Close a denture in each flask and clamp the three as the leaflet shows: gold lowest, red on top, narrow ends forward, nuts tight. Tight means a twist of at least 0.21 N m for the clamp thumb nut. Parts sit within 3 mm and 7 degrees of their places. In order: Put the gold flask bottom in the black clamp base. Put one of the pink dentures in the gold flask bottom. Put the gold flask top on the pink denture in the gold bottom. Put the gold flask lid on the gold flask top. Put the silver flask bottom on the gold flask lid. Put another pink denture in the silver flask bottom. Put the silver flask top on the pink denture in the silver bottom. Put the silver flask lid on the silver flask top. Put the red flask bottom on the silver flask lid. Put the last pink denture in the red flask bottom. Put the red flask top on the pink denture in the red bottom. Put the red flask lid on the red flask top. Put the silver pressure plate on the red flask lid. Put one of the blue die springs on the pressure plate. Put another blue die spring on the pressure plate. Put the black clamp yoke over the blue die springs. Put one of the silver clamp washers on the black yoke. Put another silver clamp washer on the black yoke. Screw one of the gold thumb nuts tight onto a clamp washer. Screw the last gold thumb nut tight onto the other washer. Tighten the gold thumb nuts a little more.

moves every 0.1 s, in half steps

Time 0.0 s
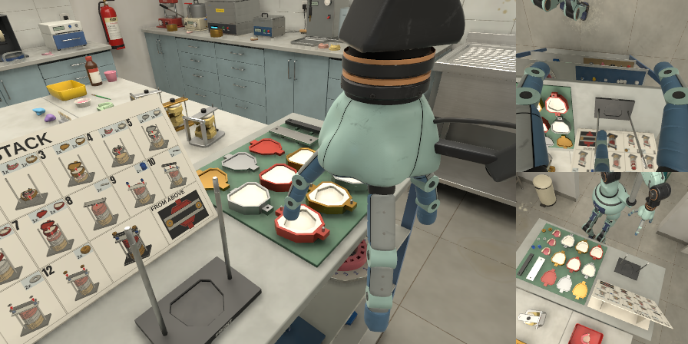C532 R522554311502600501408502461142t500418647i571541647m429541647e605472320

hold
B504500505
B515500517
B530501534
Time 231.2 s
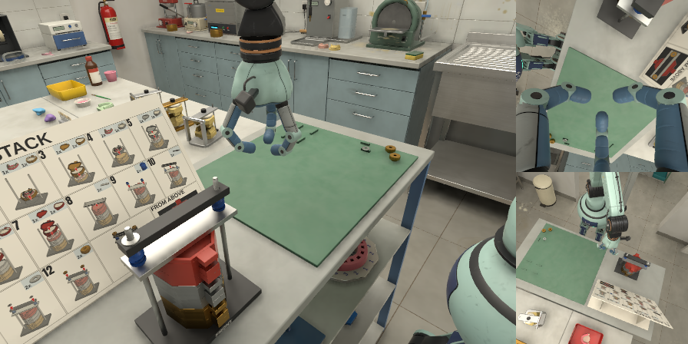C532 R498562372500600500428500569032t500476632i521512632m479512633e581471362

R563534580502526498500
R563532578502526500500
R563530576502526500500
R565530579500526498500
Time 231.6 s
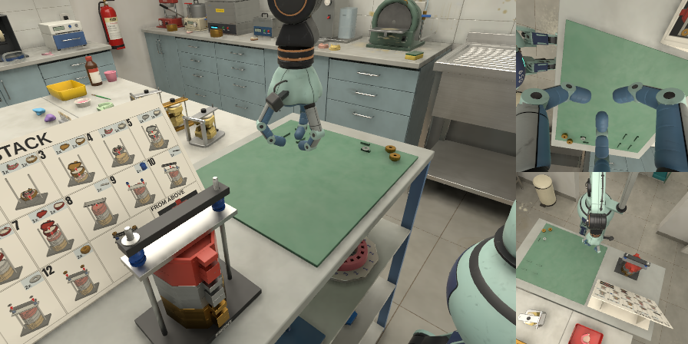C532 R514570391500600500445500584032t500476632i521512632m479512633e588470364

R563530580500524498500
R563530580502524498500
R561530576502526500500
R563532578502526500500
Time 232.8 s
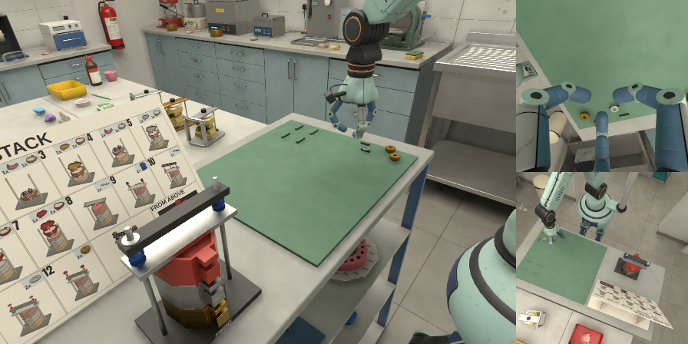C532 R556590443500600499500501600032t500476632i521512632m479512633e589475383

R563536578502524498500
R561544574502522498500
R543552558502518498500
R526554537502512500500
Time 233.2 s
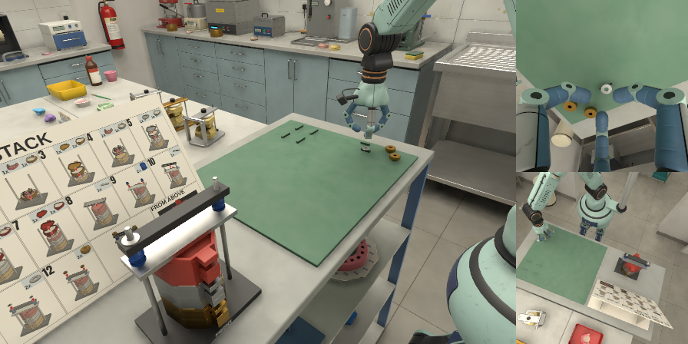C532 R569600458500600499517501599032t500476632i521512632m479512633e589481396

R512544518502506500500
R505530507
R500516500
hold
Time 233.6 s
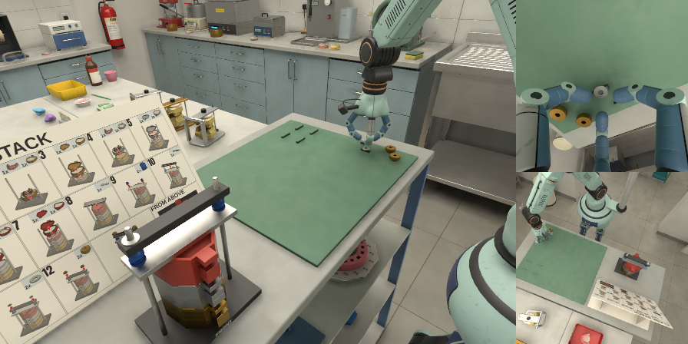C532 R570607461500600500520500598032t500476632i521512632m479512633e588484401

R500500500
hold
R500502500
R498510500
R498518498
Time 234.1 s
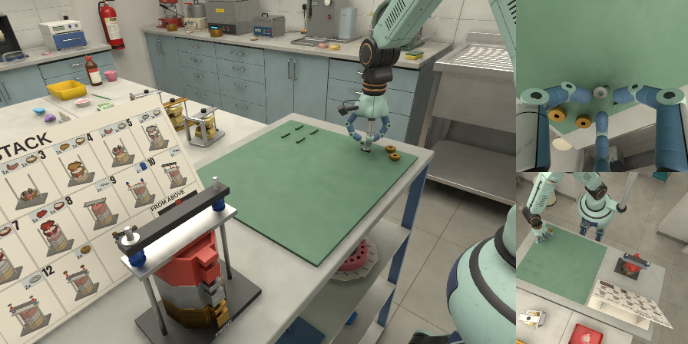C532 R570608461500600500520500598032t500476632i521512632m479512633e588484401

R500522498
R500520500
R500514500
R500510500
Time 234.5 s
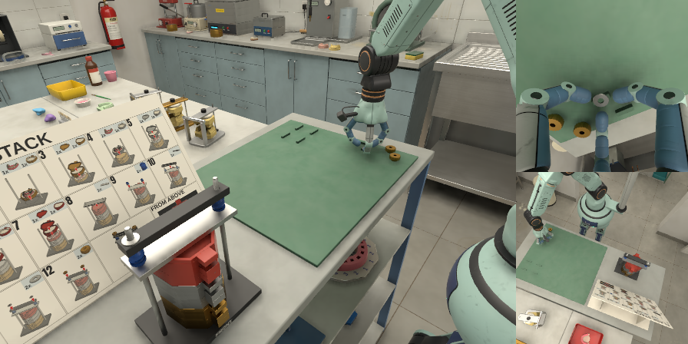C532 R570612461500600500520500598032t500476632i521512632m479512633e587486403

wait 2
R500500500
hold
Rt500505500i496498500m504498500
hold
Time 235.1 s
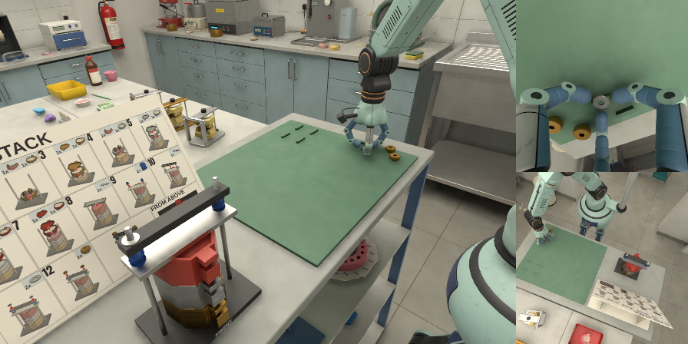C532 R570613461500600500520500598031t500477632i521511632m480512633e587486404

Ri496498500m504498500
Rt500503500i496498500m504497500
Rt500503500i496498500m504497500
Rt500503500i496498500m504497500
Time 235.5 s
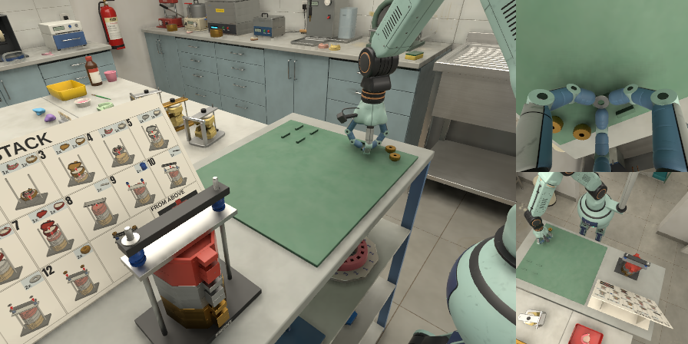C532 R570613461500600500520500598020t500482633i516509632m485509633e587486404

Rt500504500i496498500m505498500
Rt500499500i499500500m501500500
Rt500501499i497498498m503498498
Rt500502498i495497496m505497496
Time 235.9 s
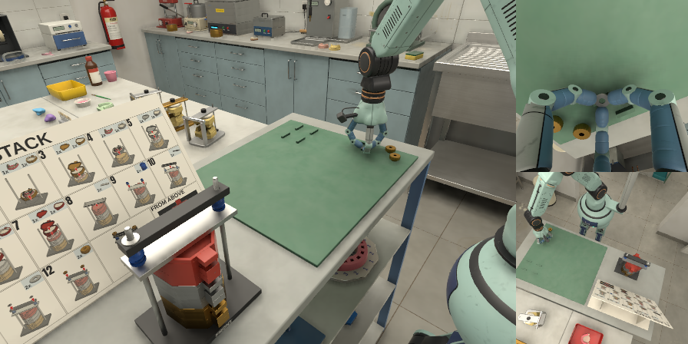C532 R570612461500600500520500598017t500483632i515508633m487508633e587486404

Ri496498497m504498497
Ri495498497
Rt500502499i496498498m503498498
hold
Ri495497497
hold
R500496500
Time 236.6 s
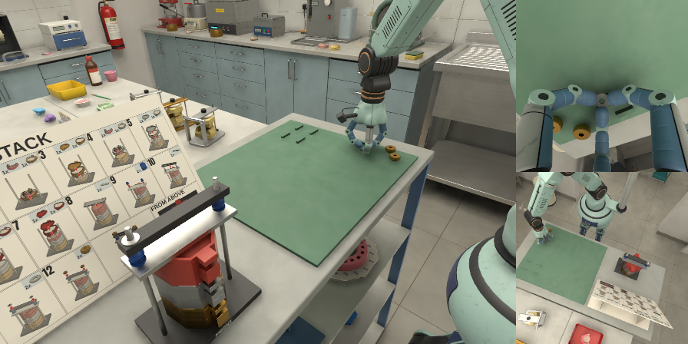C532 R570613461500600500520500598016t500483632i515508633m487508632e587486404

R500488500t500502498
R498482498
R497476496500498500500i497498498
R495468493500494500500t500501499i498499498m502499498
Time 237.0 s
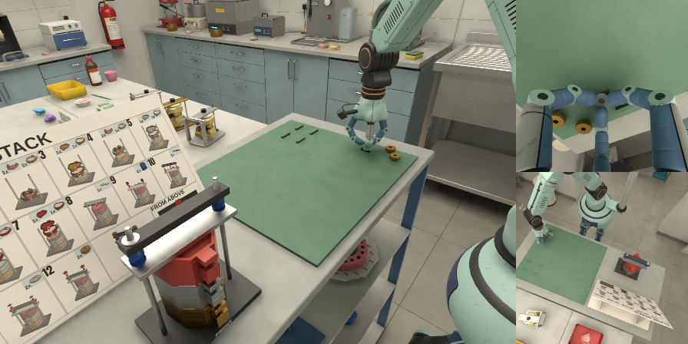C532 R570610460500600500519500598016t500483632i514508633m487507632e587484401

R490460487500490500500
R474454467498478500500
R458456446498466500500m502499499
R448460431500456500500t500502499
